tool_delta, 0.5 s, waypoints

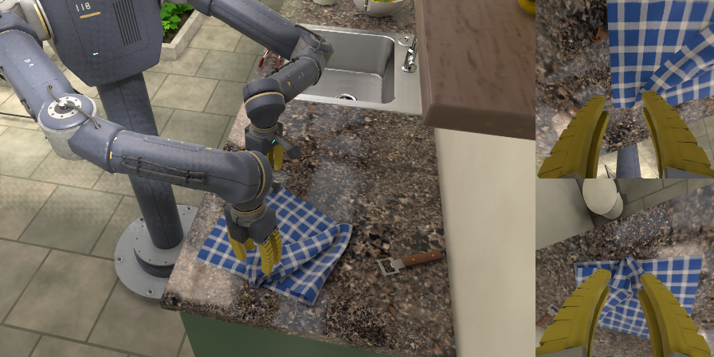R -21 759 475, 10 99 -8, -81 12 58, 46. L -9 789 753, 0 100 -1, -57 0 -82, 56. Camera 837, 0 73 68, 100 0 0

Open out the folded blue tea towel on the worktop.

R431539474495501552497 L461391469501500490489
